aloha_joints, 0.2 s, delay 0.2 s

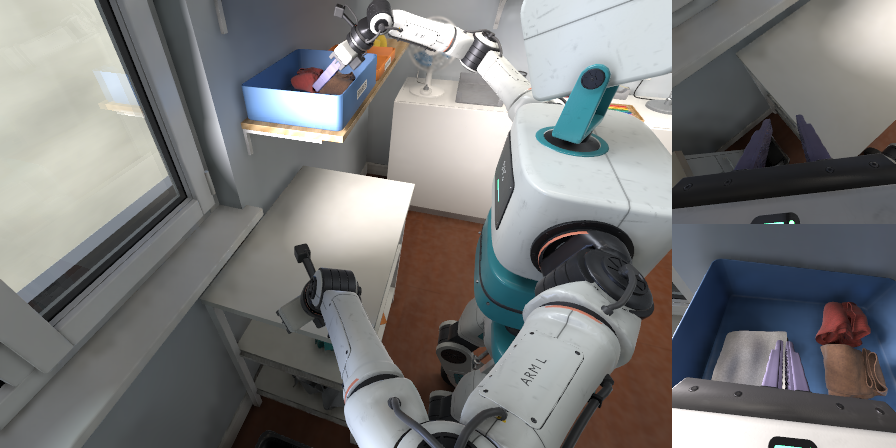R joints 118 56 -96 85 -101 70 35, 656 -370 1198, 70 -5 -71, -7 -100 0, 5. L joints 108 64 -124 122 -112 43 36, 489 218 917, 45 -27 -85, -52 -85 -1, 44. Torso joints 376. Base. Camera 254 578 1545, 27 -70 -66, -94 -34 -2
[1.887, 1.111, -2.169, 2.127, -1.956, 0.749, 0.624, 0.34, 2.052, 0.969, -1.683, 1.476, -1.754, 1.230, 0.608, 0.04, 0.376, 0.000, 0.000, 0.000]

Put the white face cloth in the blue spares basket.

[1.888, 1.111, -2.169, 2.129, -1.958, 0.751, 0.626, 0.34, 2.006, 0.827, -1.683, 1.330, -1.693, 1.284, 0.588, 0.06, 0.376, 0.000, 0.000, 0.000]
